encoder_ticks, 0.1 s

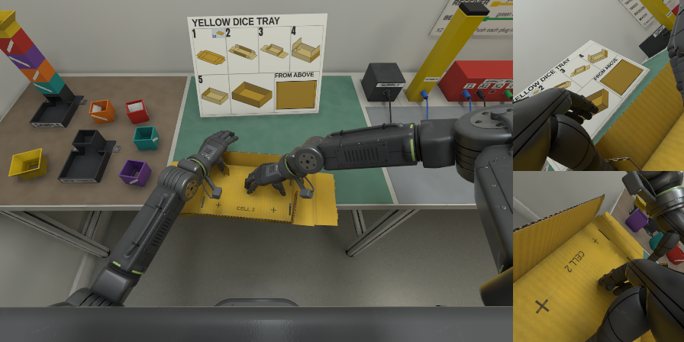R joints 77 31 -118 93 98 -21 -34, 443 -27 813, 1 2 -100, 10 100 2, 81, tips 13 -11 103, 17 88 105, 3 90 105, -10 90 102, -24 88 86. L joints 5 17 -23 101 22 -27 -5, 545 81 859, 50 -25 -83, -74 38 -56, 81, tips 12 14 101, 18 -89 104, 4 -90 106, -11 -90 102, -24 -88 86. Torso joints 770. Base. Head 0 57. Camera 121 0 1426, 54 0 -84, 0 -100 0
2925,2395,704,3111,3164,1807,1666,81,13,-11,103,17,88,105,3,90,105,-10,90,102,-24,88,86,2104,2243,1789,3195,2301,1736,1991,81,12,14,101,18,-89,104,4,-90,106,-11,-90,102,-24,-88,86,770,0,0,2048,2047,2701

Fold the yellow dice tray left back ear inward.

2926,2387,699,3104,3160,1802,1674,81,13,-11,103,17,89,105,3,89,106,-10,90,102,-23,88,85,2088,2266,1794,3213,2315,1742,1993,80,12,14,101,18,-90,104,3,-89,106,-11,-90,102,-24,-88,86,769,0,0,2048,2048,2700
